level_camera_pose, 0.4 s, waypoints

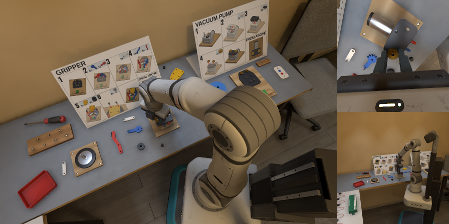R -73 757 368, 0 100 0, 87 0 -50, 24. Base. Camera 1651, -3 88 47, 100 3 0
R482689342500600500587500450024 B500500500

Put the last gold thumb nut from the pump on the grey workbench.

R482689342499600500594500534019
